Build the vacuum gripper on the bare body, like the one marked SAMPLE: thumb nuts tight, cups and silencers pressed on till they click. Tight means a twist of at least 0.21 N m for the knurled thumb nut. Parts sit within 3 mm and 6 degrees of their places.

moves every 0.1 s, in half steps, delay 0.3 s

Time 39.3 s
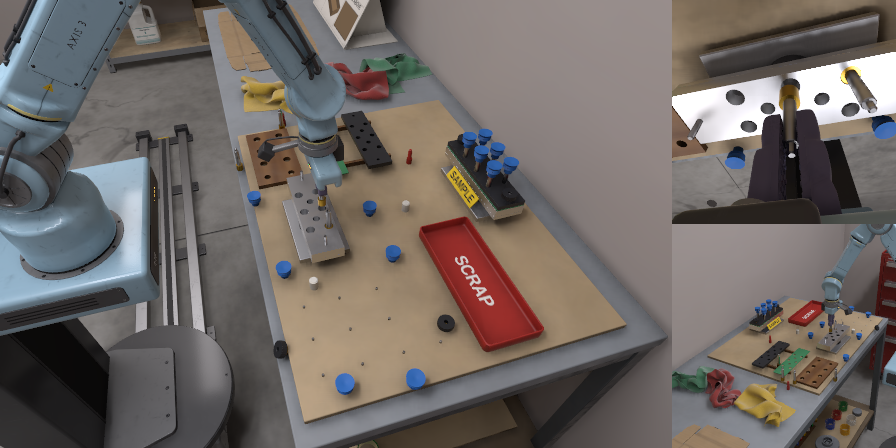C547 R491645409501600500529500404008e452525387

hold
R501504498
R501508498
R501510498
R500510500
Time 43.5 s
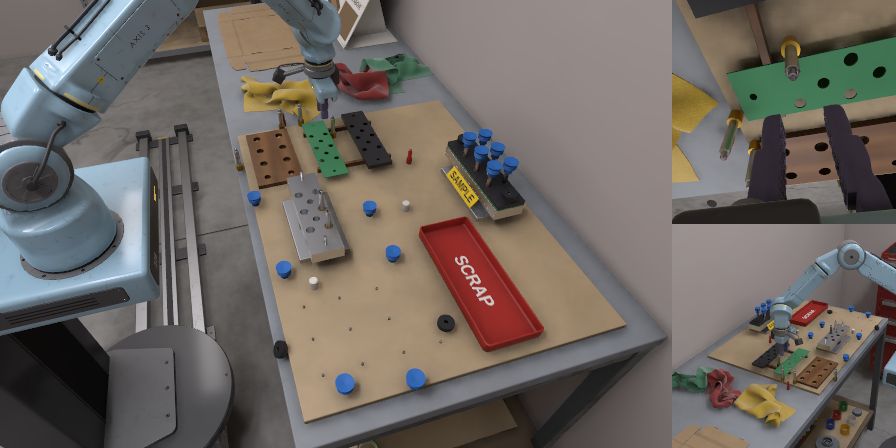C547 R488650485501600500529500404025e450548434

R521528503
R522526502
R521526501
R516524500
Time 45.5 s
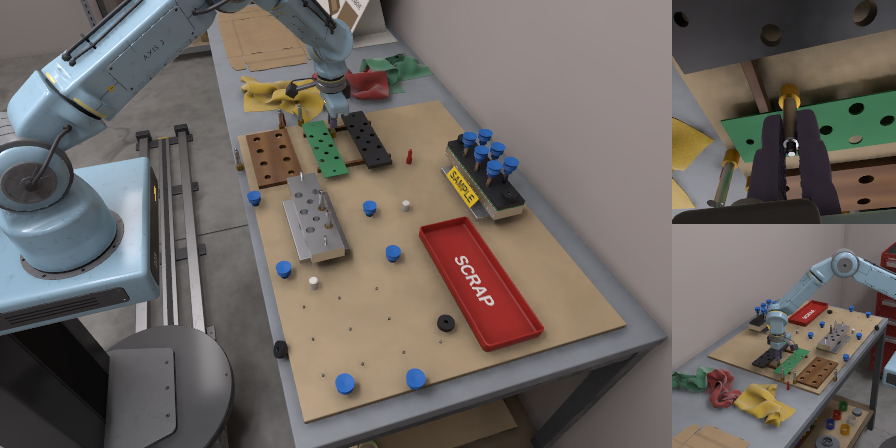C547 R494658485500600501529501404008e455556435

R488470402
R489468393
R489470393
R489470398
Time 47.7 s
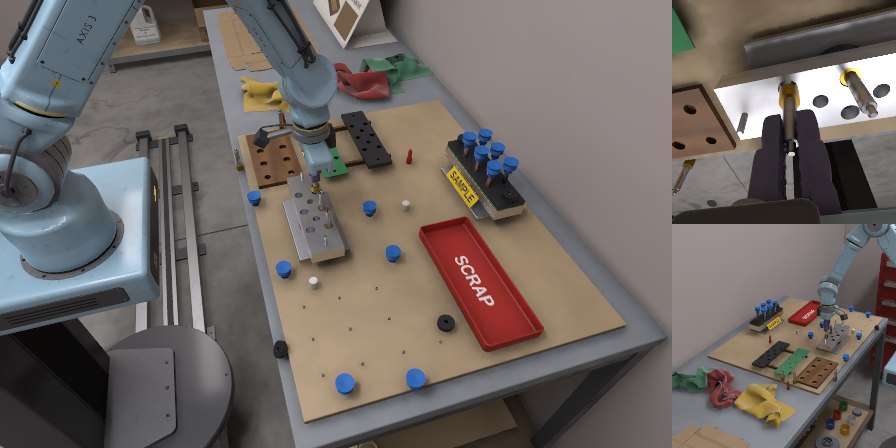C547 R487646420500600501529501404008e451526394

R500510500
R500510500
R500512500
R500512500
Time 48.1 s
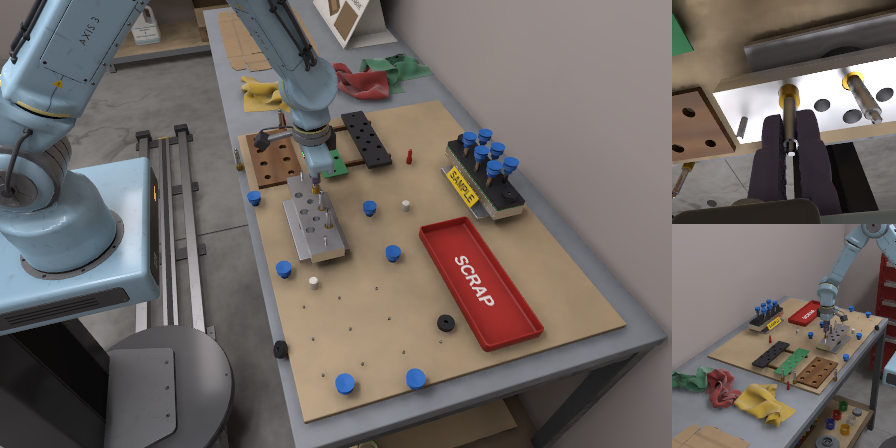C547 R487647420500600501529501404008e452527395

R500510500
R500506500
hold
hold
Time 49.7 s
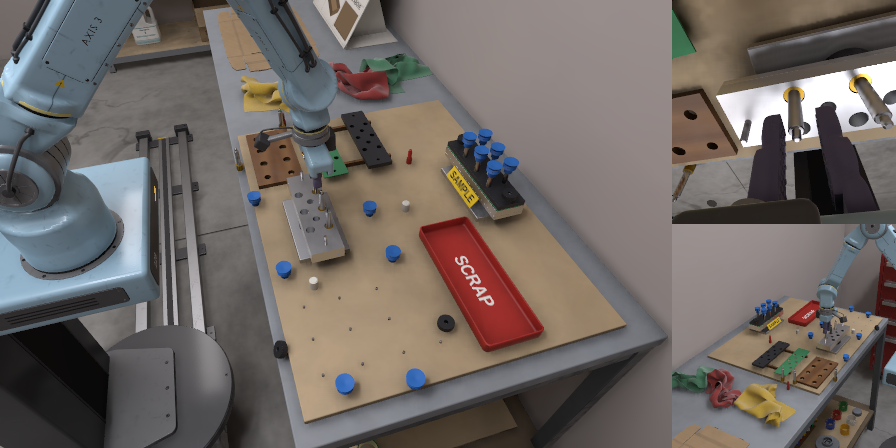C547 R487647421500600501529501404020e452527396

R580516561
R583518563
R583518563
R583520561
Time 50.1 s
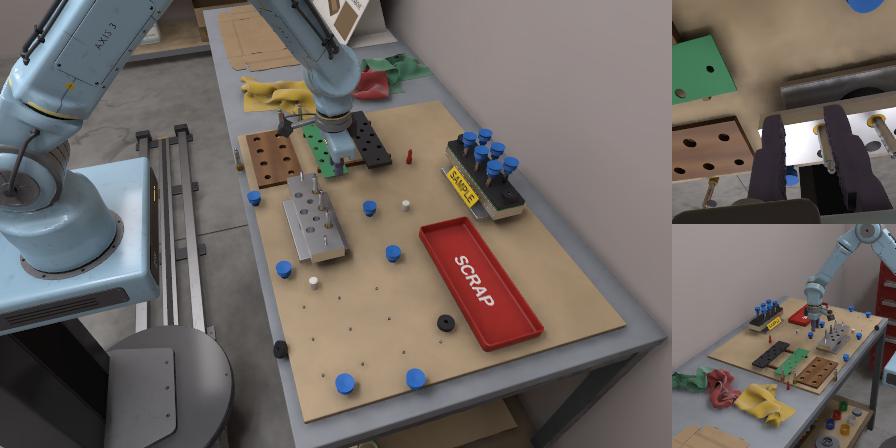C547 R499647431501600500529500404025e455531400

R586520563
R583518563
R575514558
R564512549
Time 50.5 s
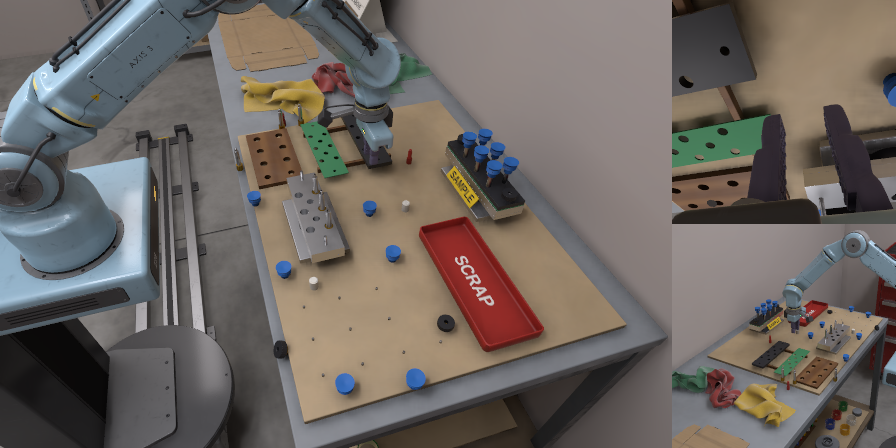C547 R515650443500600500529500404025e464546407

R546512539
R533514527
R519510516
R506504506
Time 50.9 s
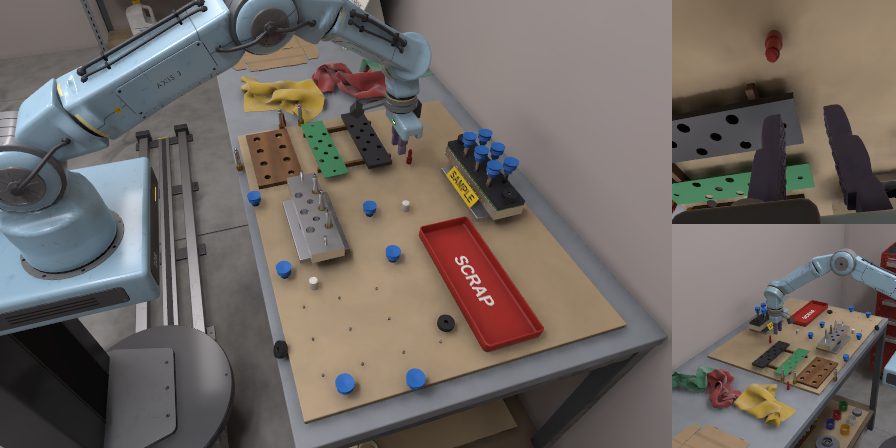C547 R531653455500600500529500404025e471564416

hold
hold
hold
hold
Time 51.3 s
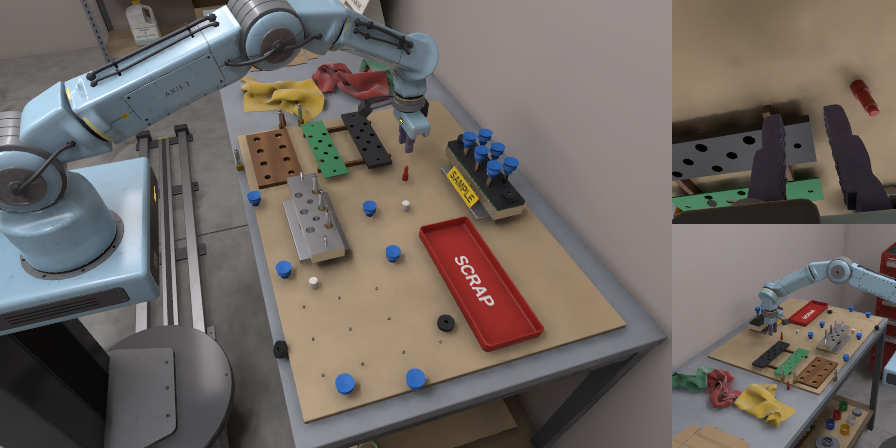C547 R536655459501600500529500404025e473571419

R499496490
R495490476
R492494463
R489500452e505466461
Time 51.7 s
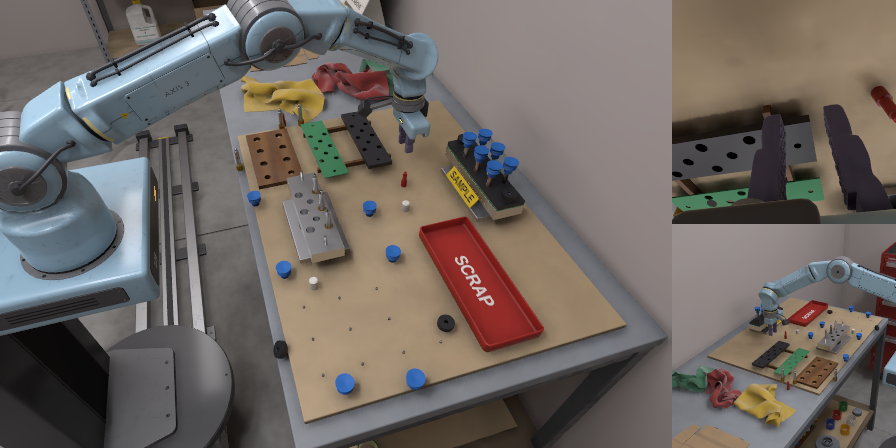C547 R536655459501600500529500404025e472571419

R486504450
R487502451
R489504463
R494506475
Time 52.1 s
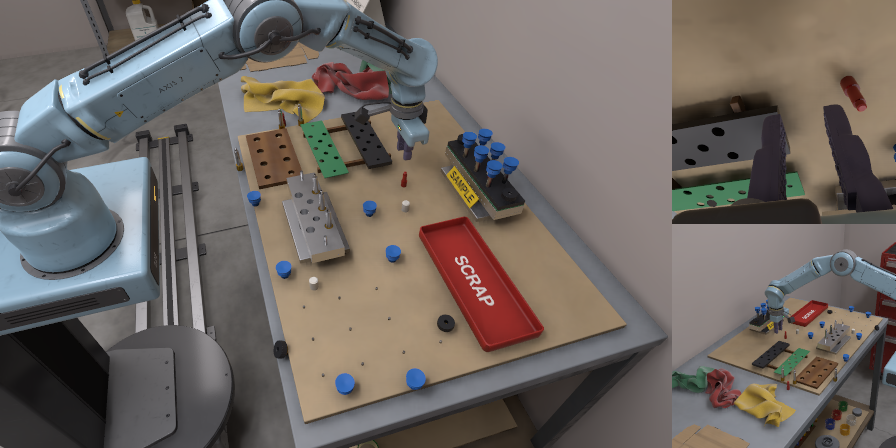C547 R534655450501600500529500404025e473565413

R495506488
hold
hold
hold
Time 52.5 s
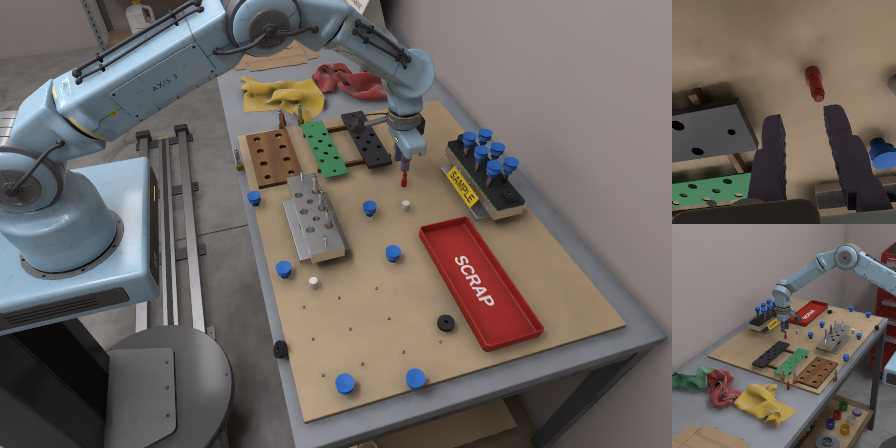C547 R532656443501600500529500404025e473560408

R503504490502500501503
R505510480502500501496
R510518480
R513522489
R512522495
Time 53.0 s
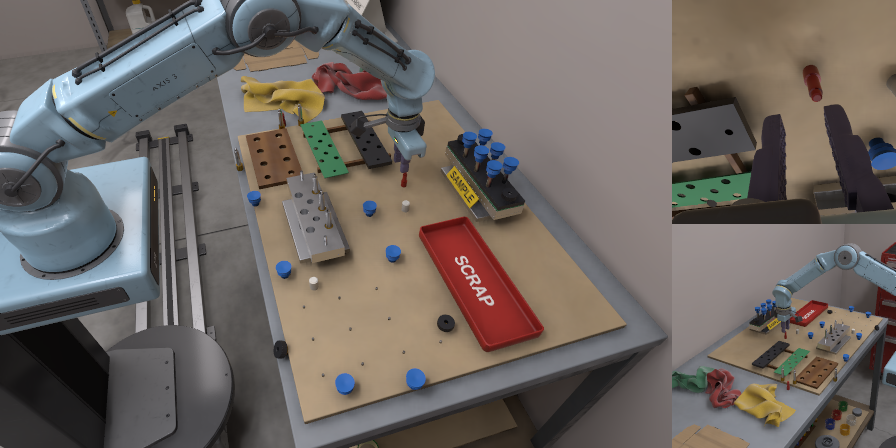C547 R532656442500600500529500404028e473560407

R509520496
R505516499
R504512498
R501504498
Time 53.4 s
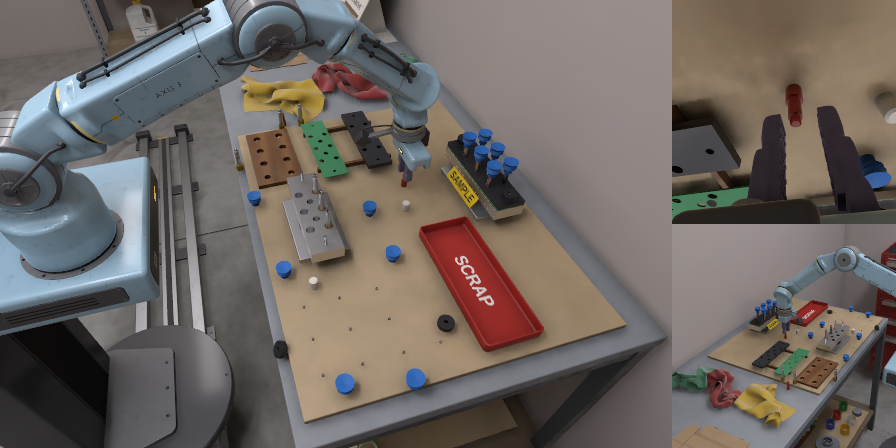C547 R534660439500600501529501404021e475564405

hold
R500500500500500500479
hold
hold
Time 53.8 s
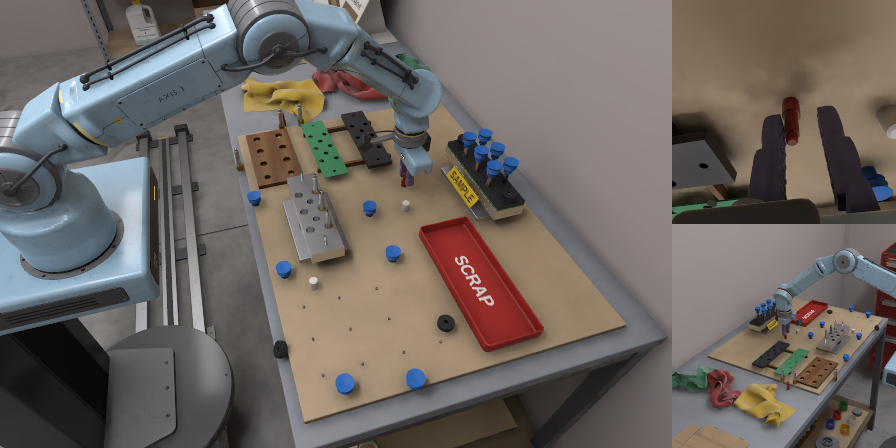C547 R535663439500600501529501404021e476566405

hold
hold
hold
R497498501
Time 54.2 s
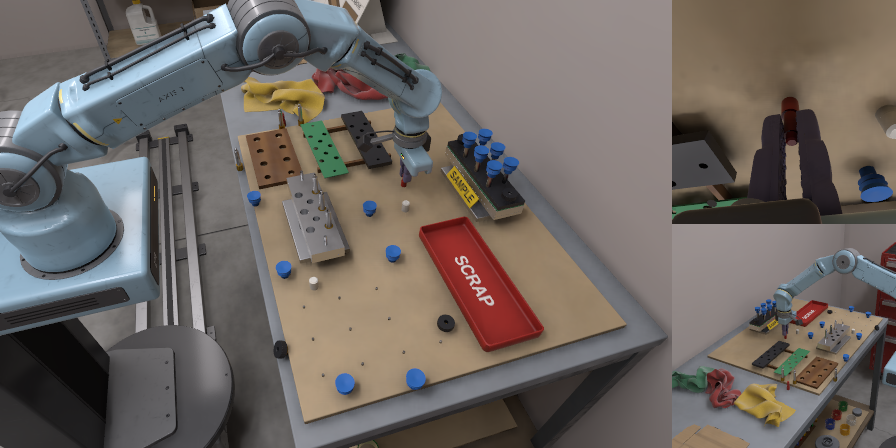C547 R535663439500600501529501404008e476566405

R496484500
R493468496
R474458485
R449456472
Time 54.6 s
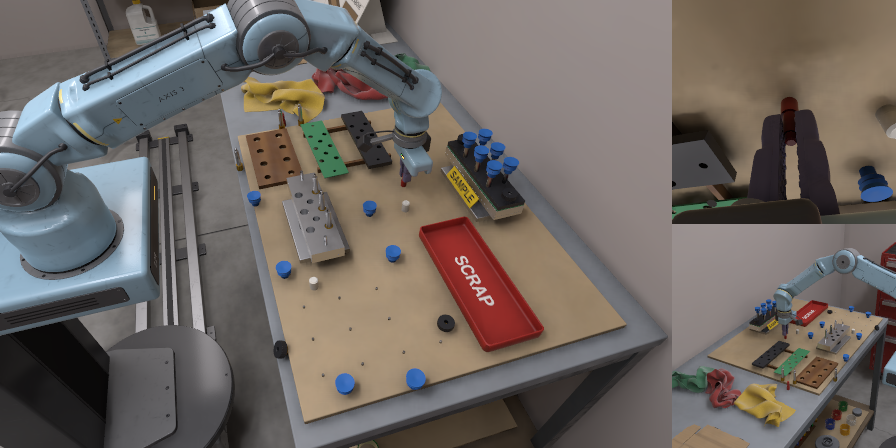C547 R535663439500600501529501404008e476566405

R429454463
R416454457499500502500
R410456456
R408456455
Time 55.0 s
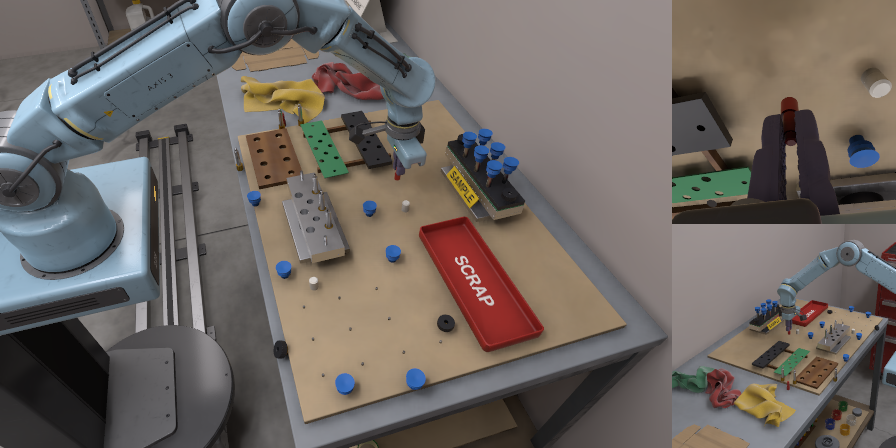C547 R529655436501600501529501404008e472555402

R411458454
R418462458
R429468463
R440474469
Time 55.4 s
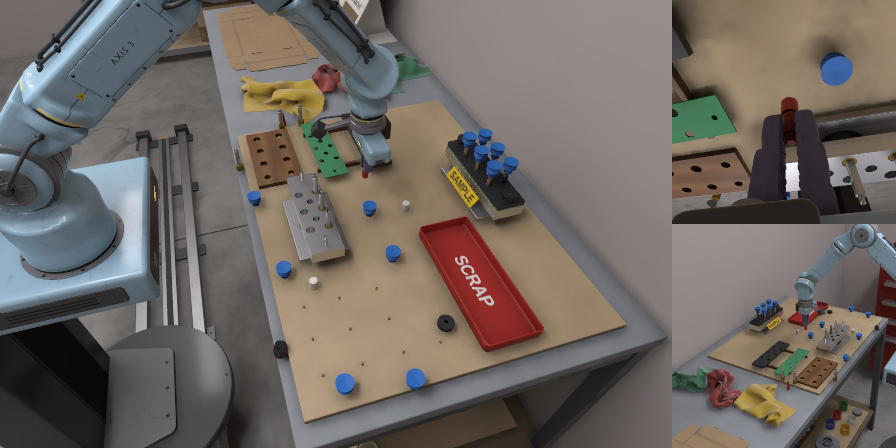C547 R510645426500600501529500404008e461536396

R452484476
R463494480
R470506484
R473512486
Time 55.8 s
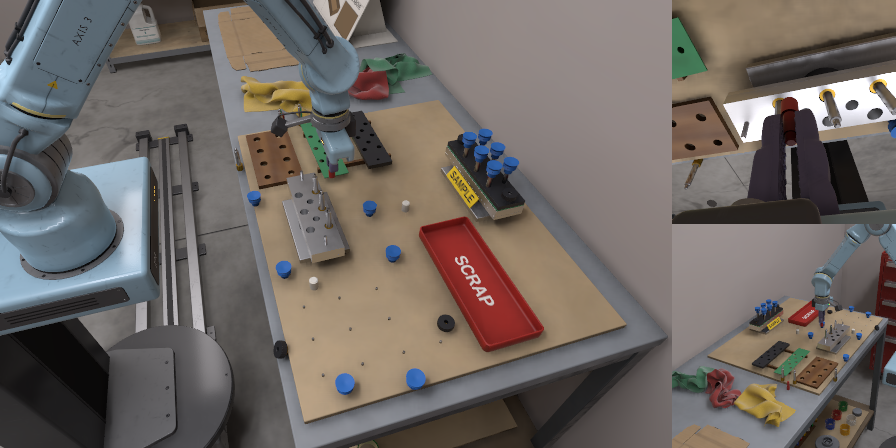C547 R494638418500600501529500404008e450524391

R477522488
R485528491
R491534495
R495534497
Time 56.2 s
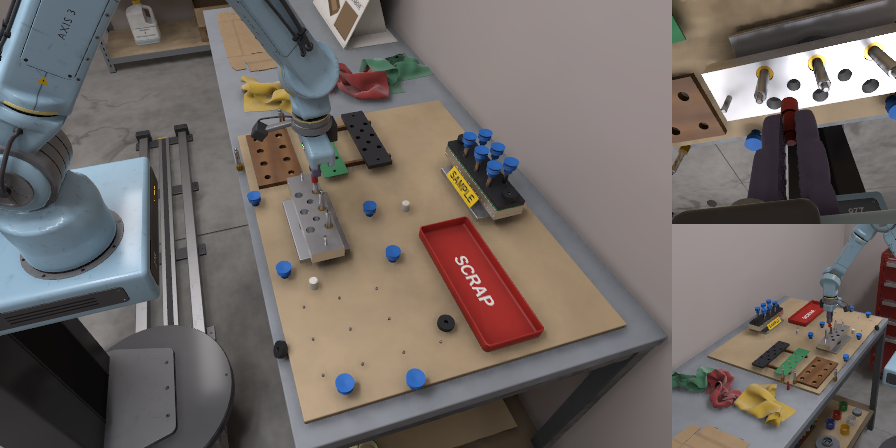C547 R487638414500600500529500404008e446521389

R498530499
R498524499
R500512500
R500504500
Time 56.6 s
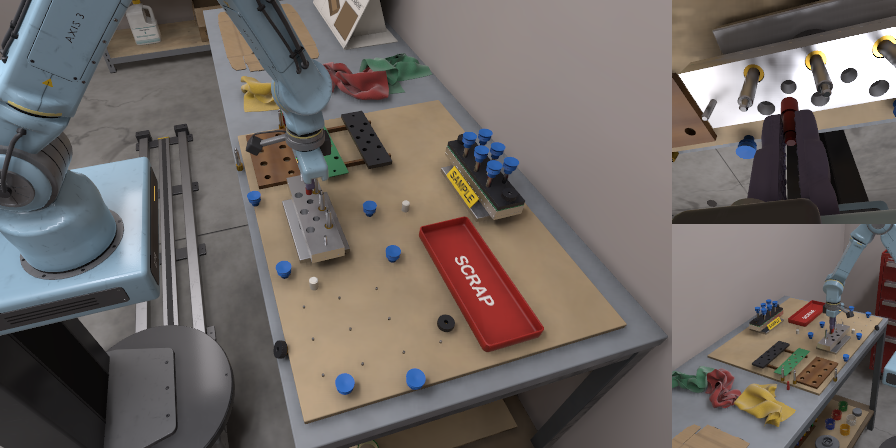C547 R485645413500600500529500404008e450524391

hold
hold
R500502500
R502506501
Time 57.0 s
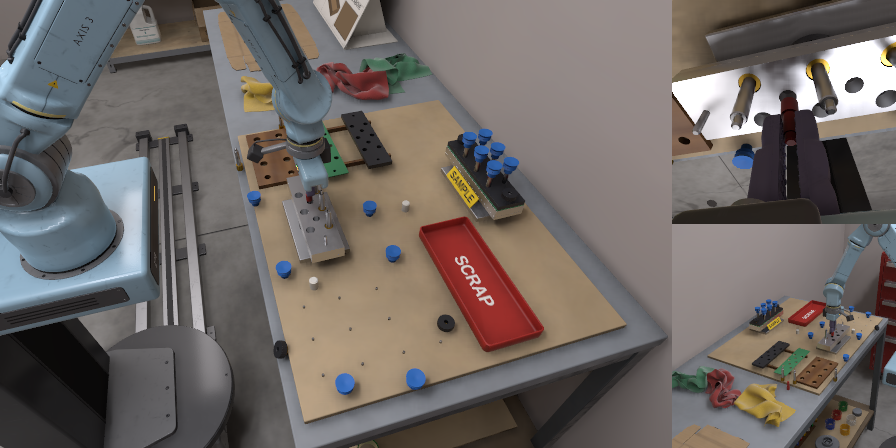C547 R485648413500600500529500404008e452526392

R503510502
R502512501
R500510500
R501510498
R501512498
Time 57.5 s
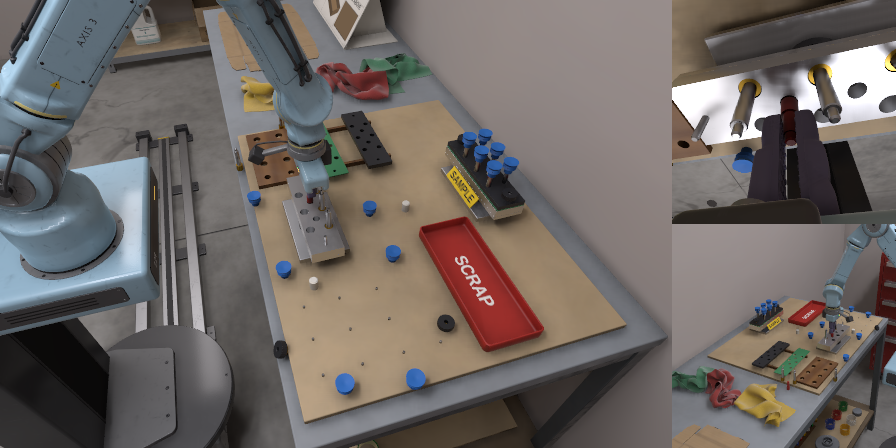C547 R485650413500600500529500404008e452526392

R500512500
R500512500
R500510500
hold
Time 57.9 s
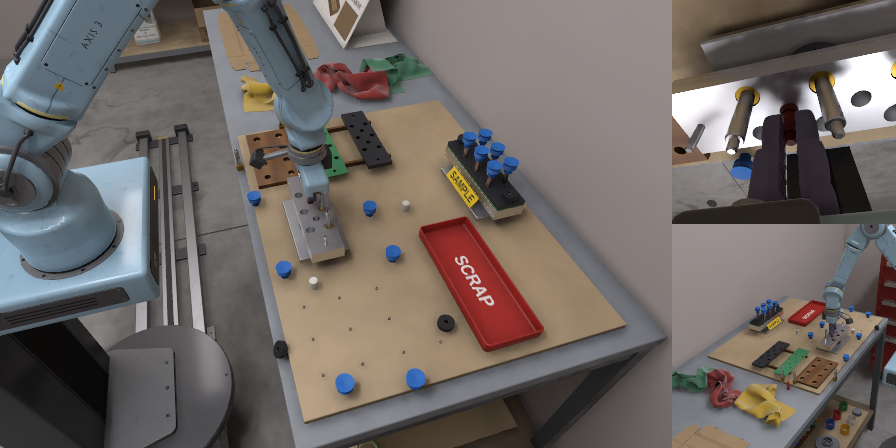C547 R485652413500600500529501404008e454528393

hold
R500502500500500500514
R500502500500500500511
hold
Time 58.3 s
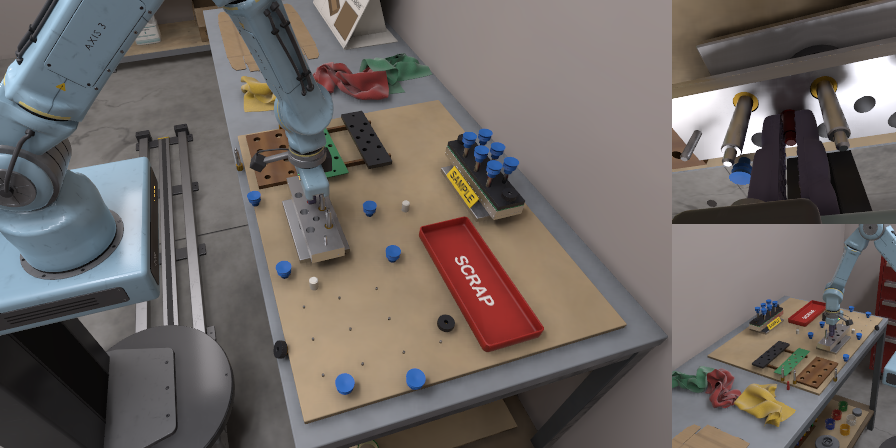C547 R485654413500600500529500404008e455529394

R501500498
hold
R501498503
R499496506
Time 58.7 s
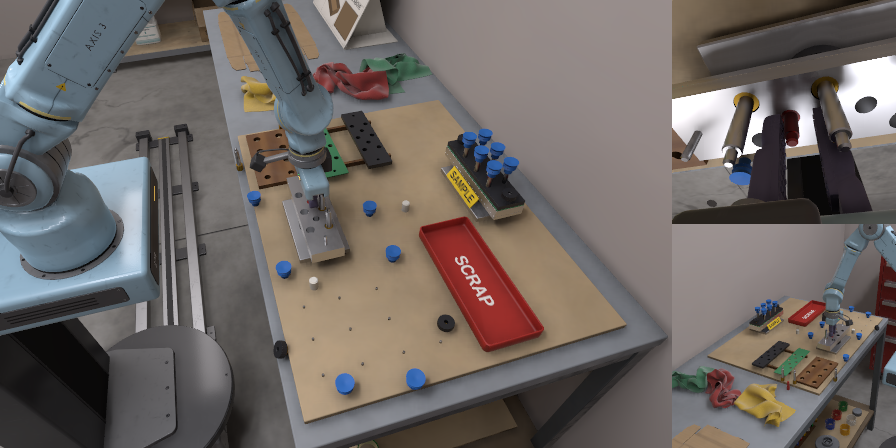C547 R485654413500600500529501404019e455529394

R499484506
R498468503
R498448503
R497436512500500500506e462464482
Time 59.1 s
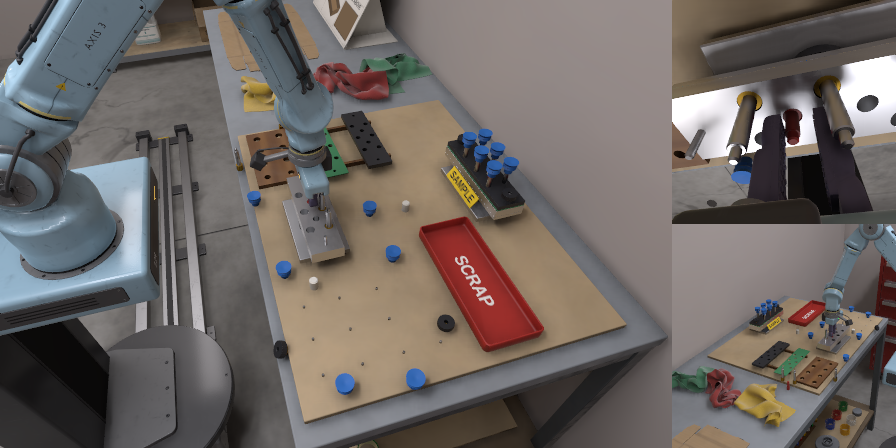C547 R485653414500600500529500404019e455529394

R492438542500502500500e460468502
R484452565500506500500e464478525
R485476561500516500500e478490533
R488494544500530500500e488498532
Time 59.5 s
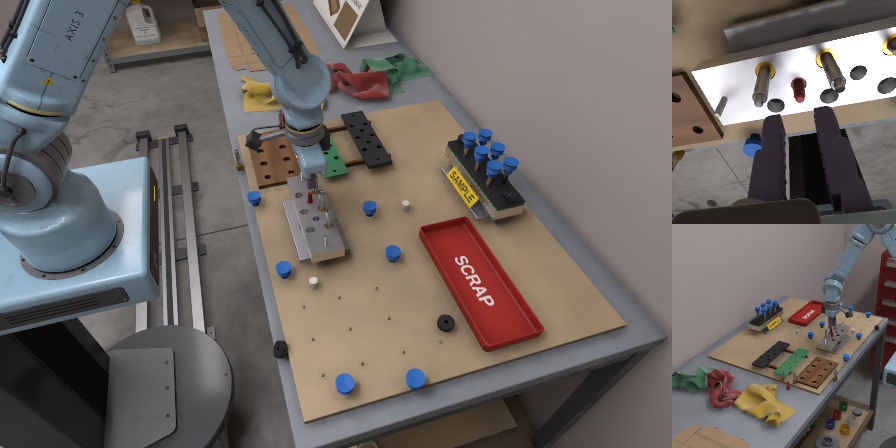C547 R484641416500600500528500404023e448523391

R489506547500536500500
R486510564500538500500
R480514581500538500500
R480516588500538500500
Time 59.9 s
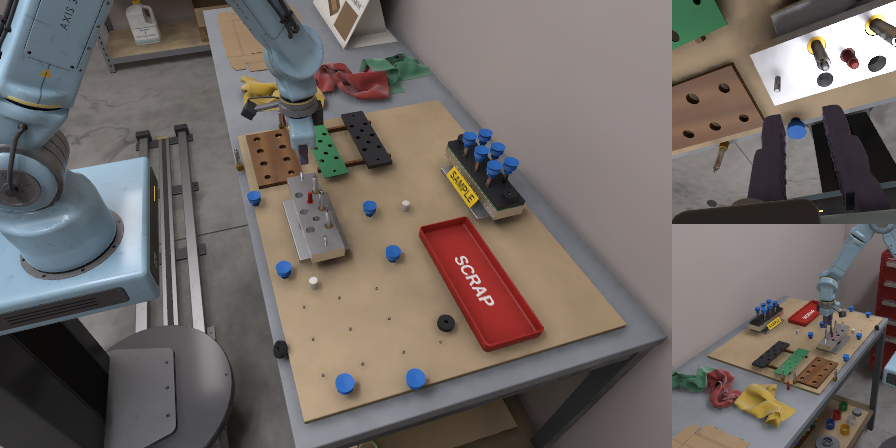C547 R481637428500600500513500401025e443520398

R480518593500538500500
R480518593500538500500
R478518592500538500500
R475518592500538500500
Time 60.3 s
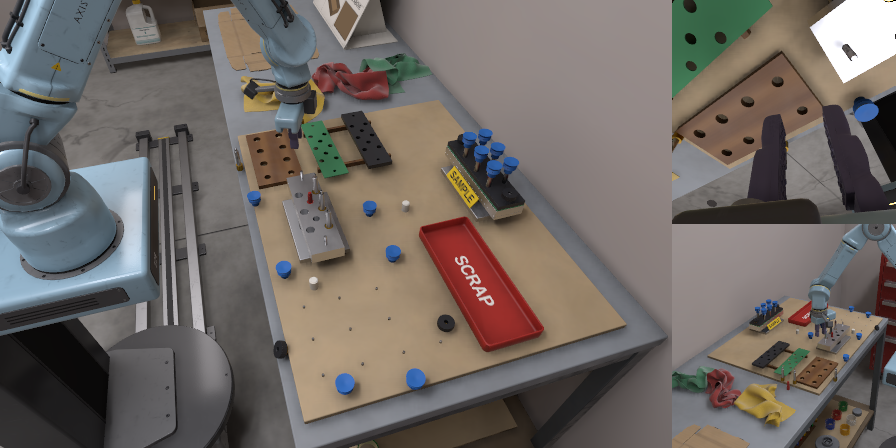C547 R478640443500600500488500401025e441523411

R475516592500536500500
R477514593502536501500
R477516593502538501500
R476518595500538500500
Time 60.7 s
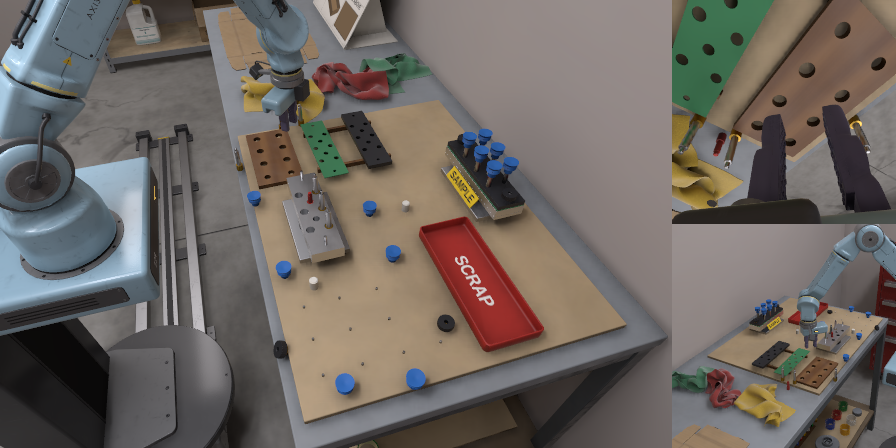C547 R472644466500600500456500410025e437529427

R476518595500536500500
R478516592501538498500
R484514570501538498500
R489512547500532500500
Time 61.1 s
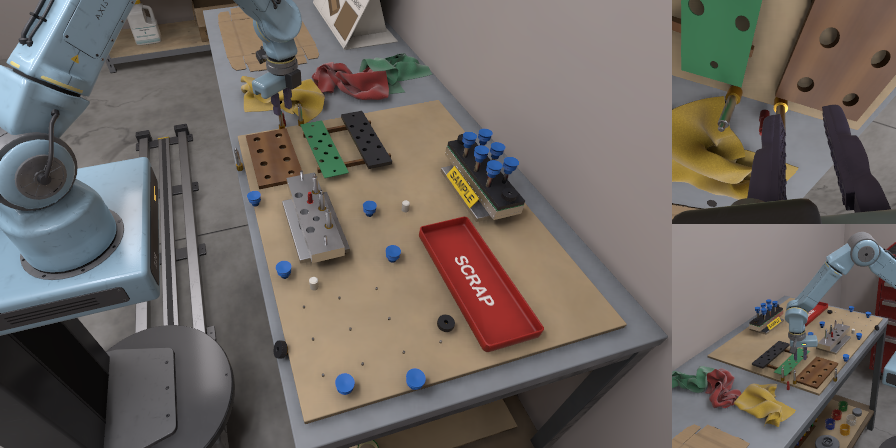C547 R467647486500600500433499426025e431537441

R492524542500520500500e496534526
R490538545
R492540533
R496532514
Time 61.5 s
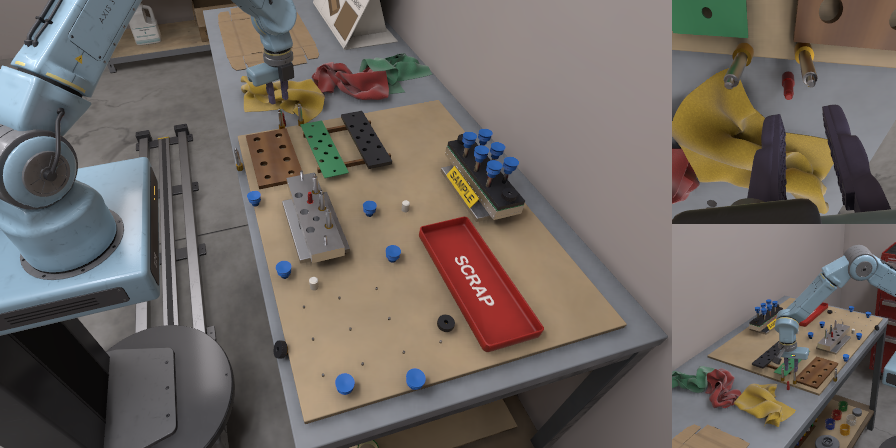C547 R464650500500600500416500445025e425545452

R499518502
hold
hold
hold
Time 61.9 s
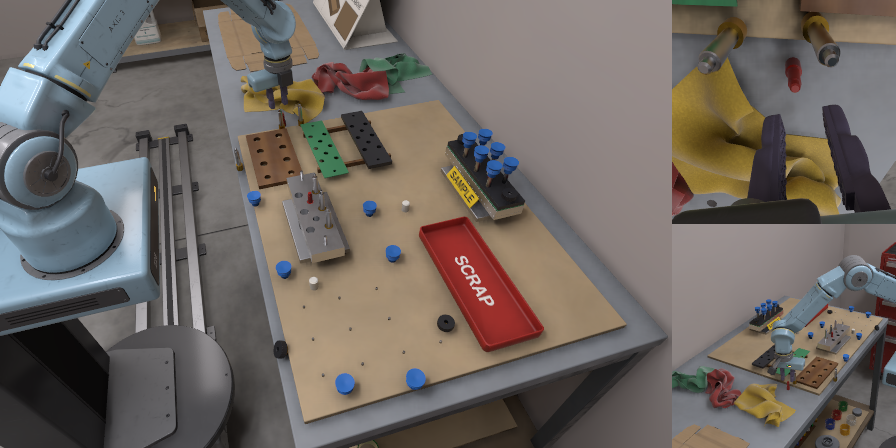C547 R462658506500600499416500446025e426553457

R502514492500502500496
R505524487
R507528484
R505524484
R500520488
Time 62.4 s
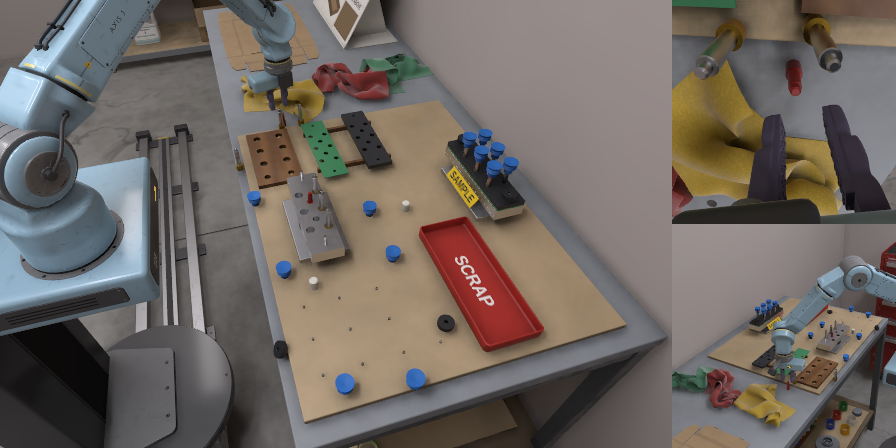C547 R462659505500600500415500447023e426553457

R499514495
hold
R498502499
R498500499500500500479
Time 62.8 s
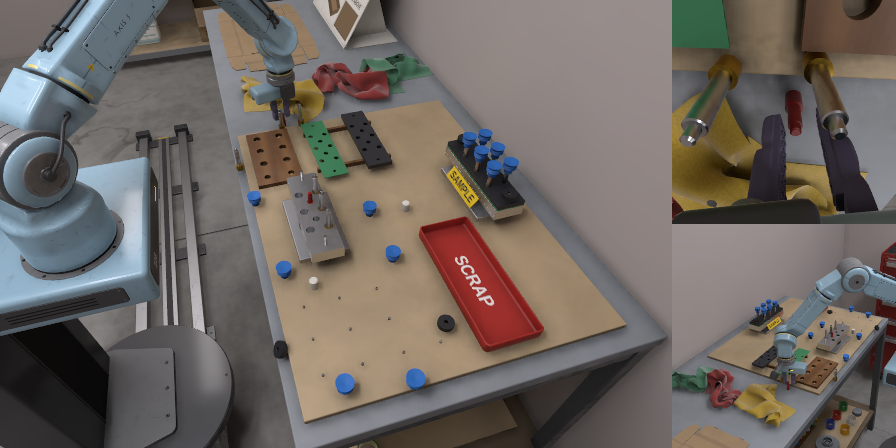C547 R463664502500600500415500447021e428555457

hold
hold
hold
hold
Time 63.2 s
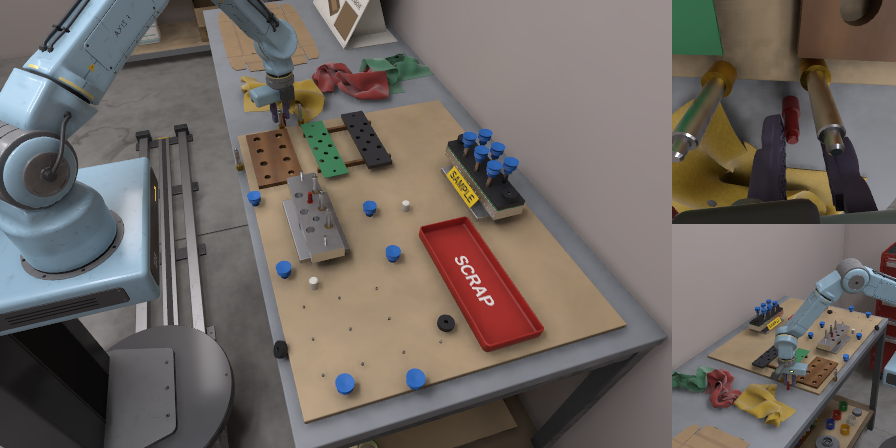C547 R463666502500600500415500447018e428556457

hold
R500498500
R500484500
R500466500
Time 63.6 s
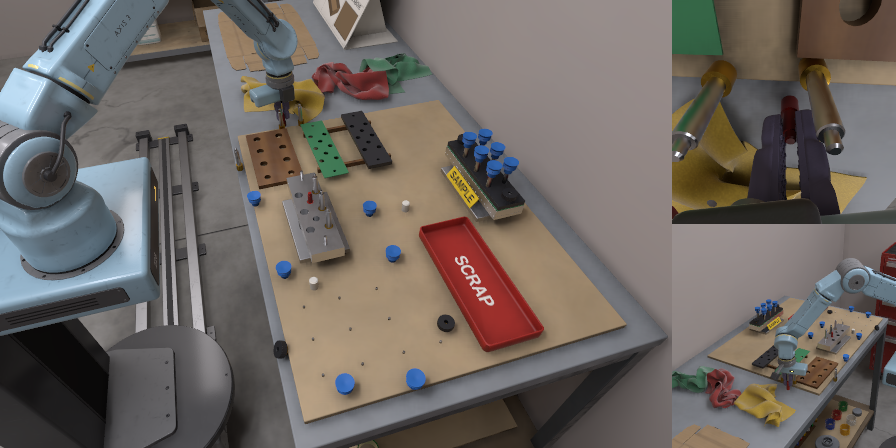C547 R463666502500600500415500447008e428556457

R500446500
R502430497
R503412490
R505406480500498500500
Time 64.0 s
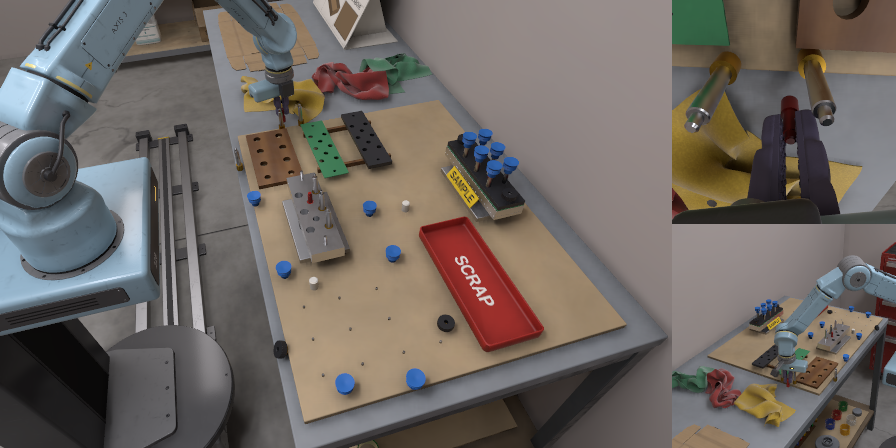C547 R463661502500600500415500447008e427553456

R508422458500494500500
R514446441500490500500
R513470443500480500500
R511488451499468502500
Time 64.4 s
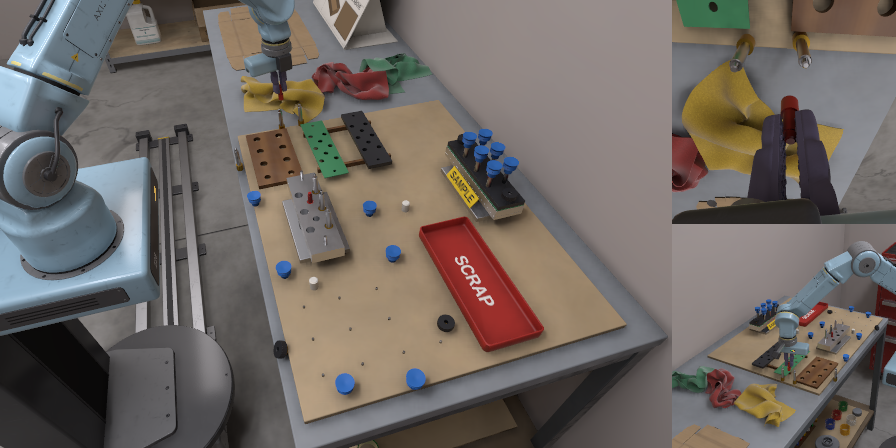C547 R464644499500600500415500447008e424542450

R516494435499462502500
R522492413500464500500
R523490402500464500500
R524492405500464500500
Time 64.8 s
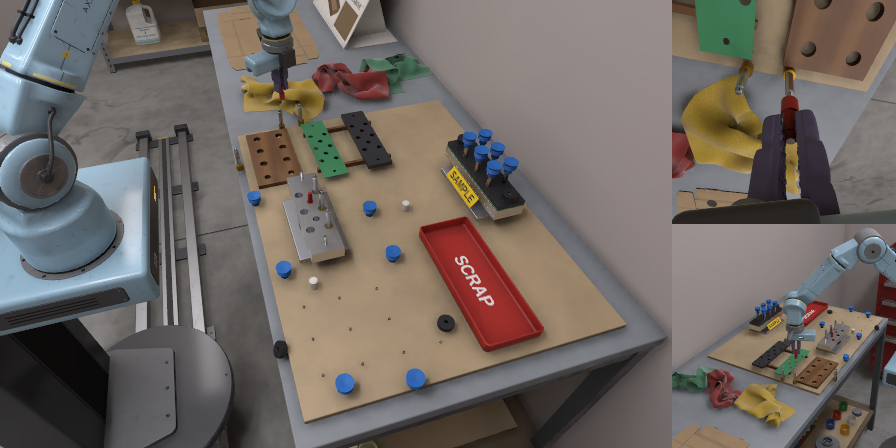C547 R466637488500600500425500434008e425533440

R525492403500464500500
R525492399500462500500
R524492398498462499500
R523494399498464499500
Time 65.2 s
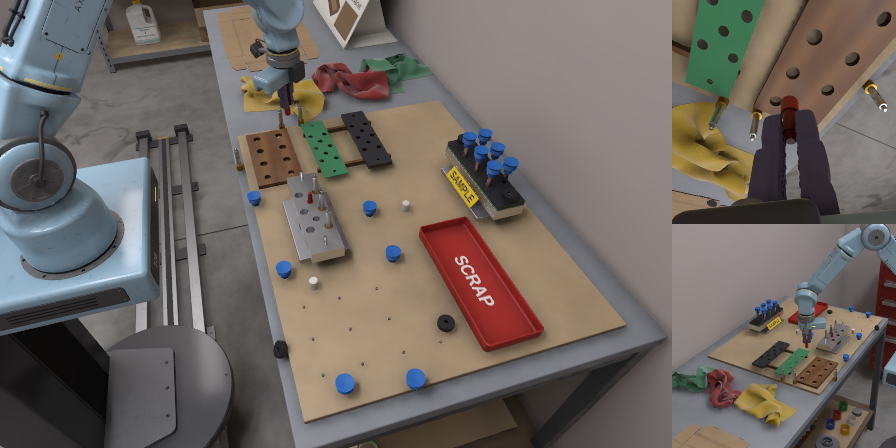C547 R472635466500600501448501414008e431526427

R523492399500464500500
R526492397499464502500e522482424
R527492400499464502500
R529492401500464500500
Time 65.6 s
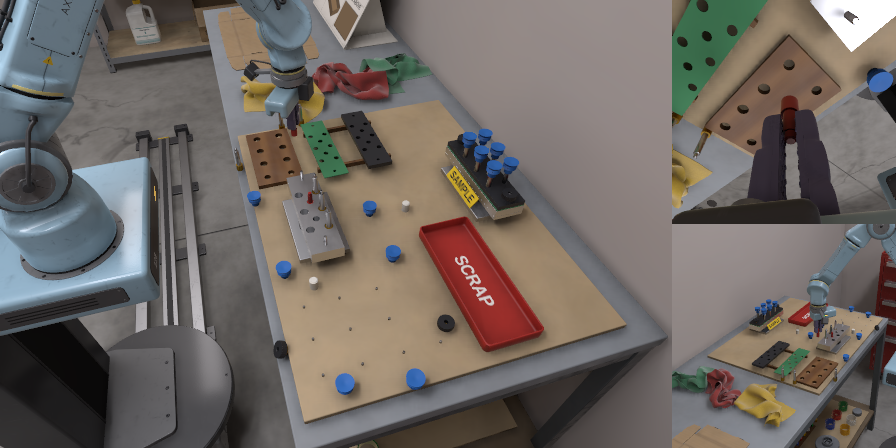C547 R477633443500600500475500403008e435520413

R525496410500464500500
R520498423498466499500
R512498449498468499500
R507498472500472500500
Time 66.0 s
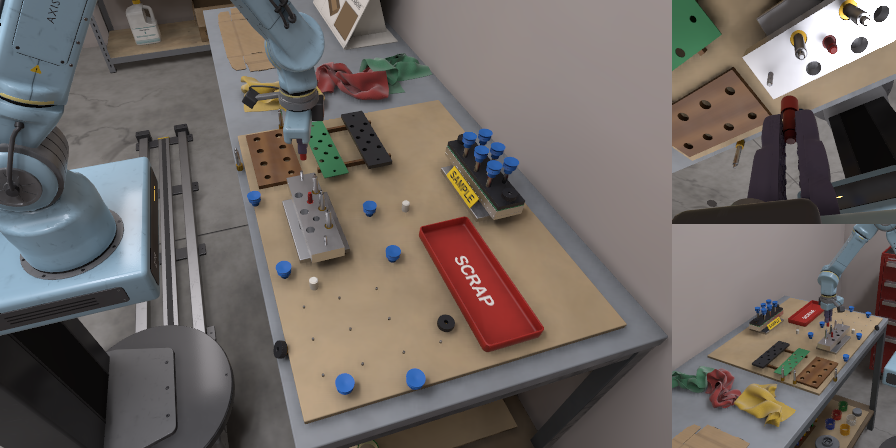C547 R483631422500600501502501400008e439517397

R506502482500480500500
R505504480500488500500
R505506475
R509510473500498500500
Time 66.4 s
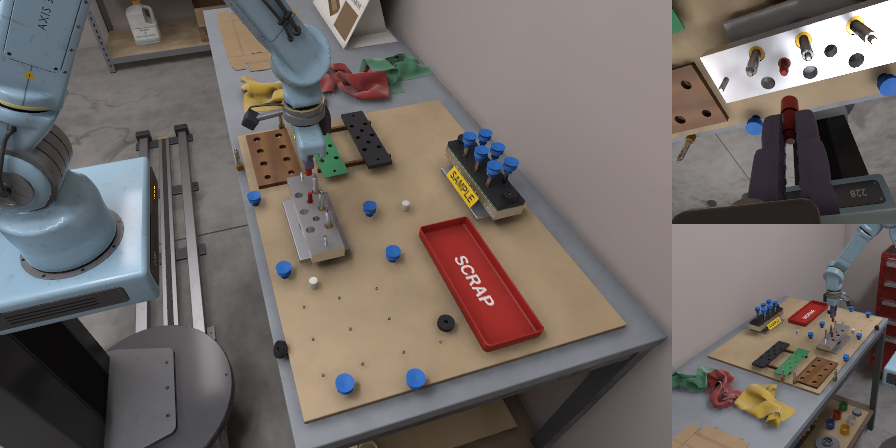C547 R485631412500600500525500403008e440516388

R509516473
R507520472
R505526475
R505528484
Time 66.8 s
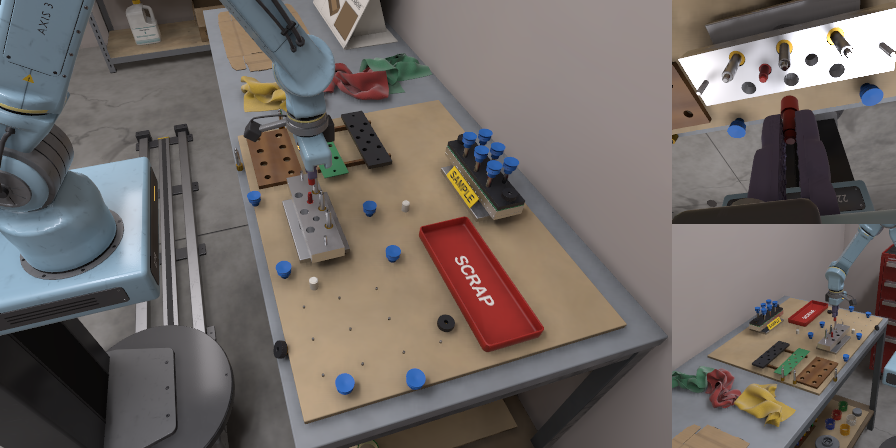C547 R487633406500600500529500404008e442517385

R504532489
R502534492
R500534496
R499534497
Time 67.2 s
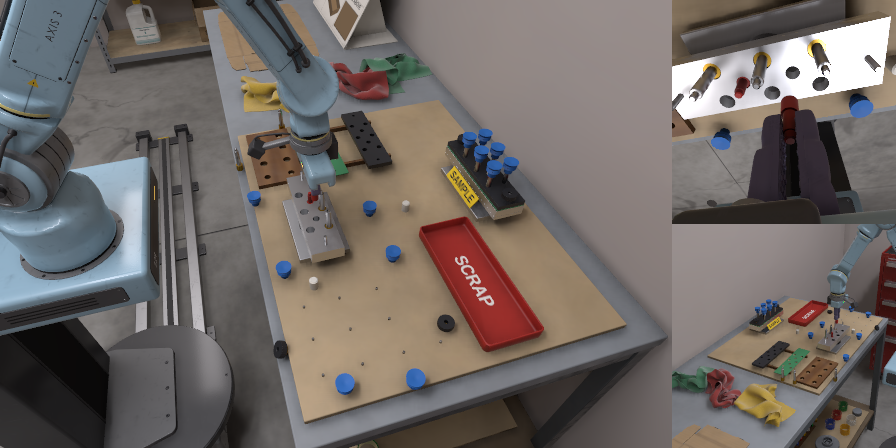C547 R488639402500600500529500404008e446519384

R500530500
R500522500
R499510502
hold
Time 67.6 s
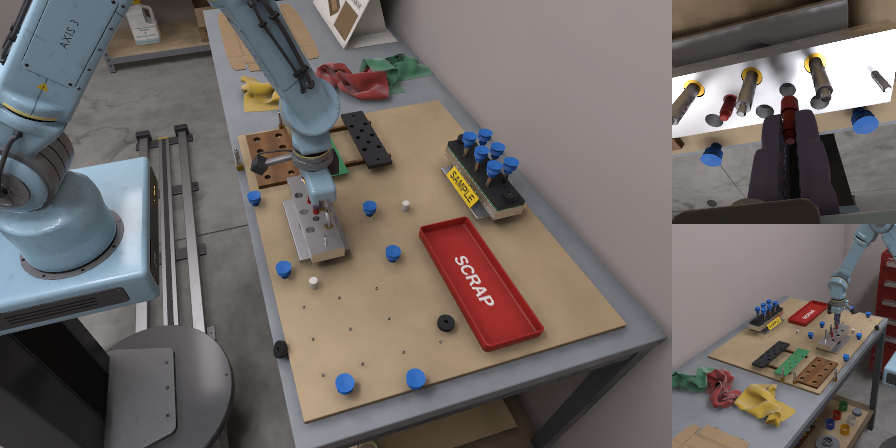C547 R488646401500600500529500404008e451524384

R500500500
hold
hold
R502504501
R502510501
